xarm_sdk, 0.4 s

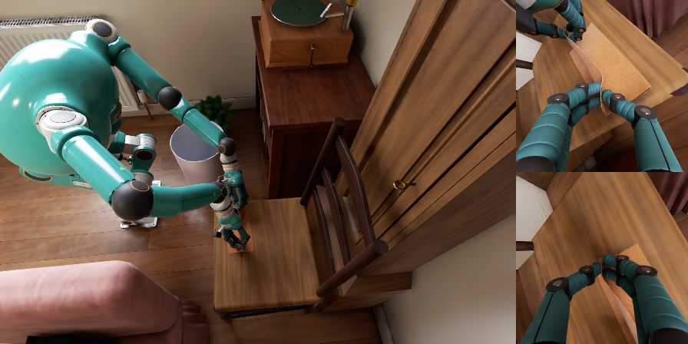R 578 -465 499, 28 -49 -83, -80 36 -48, 0, tips 0 -7 143, 12 9 146, -12 9 146. L 579 -304 495, 11 -68 -72, -66 50 -57, 0, tips 0 8 145, 12 -8 146, -12 -8 146. Camera 601 -812 1502, 6 55 -84, 100 -10 0
right.set_servo_cartesian([578.1, -464.9, 498.5, -149.7, -16.8, -124.0])
right.set_gripper_position(0)
right.move_thumb(0.0, -6.6, 143.4)
right.move_index(11.5, 8.8, 146.3)
right.move_middle(-11.5, 9.2, 146.1)
left.set_servo_cartesian([579.2, -304.5, 495.3, -142.0, -23.3, -144.3])
left.set_gripper_position(0)
left.move_thumb(0.0, 7.7, 144.8)
left.move_index(11.5, -8.1, 146.2)
left.move_middle(-11.5, -7.6, 146.2)

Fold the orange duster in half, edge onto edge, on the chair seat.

right.set_servo_cartesian([603.9, -469.9, 512.5, -148.7, -16.4, -124.4])
right.set_gripper_position(174)
right.move_thumb(0.0, -20.8, 145.8)
right.move_index(11.5, 19.0, 147.0)
right.move_middle(-11.5, 19.0, 147.0)
left.set_servo_cartesian([602.3, -311.6, 509.7, -138.9, -19.3, -145.5])
left.set_gripper_position(156)
left.move_thumb(0.0, 18.7, 145.0)
left.move_index(11.5, -17.9, 146.3)
left.move_middle(-11.5, -18.2, 146.3)
